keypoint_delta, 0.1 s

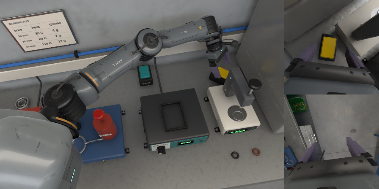R 47 536 -286, 13 99 4, 14 3 -99, 94. L 322 843 674, 39 87 -31, -62 0 -79, 94. Base. Camera 1818, -7 84 54, 100 8 0

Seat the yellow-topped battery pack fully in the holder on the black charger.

R500500500 L509522500 B500500500
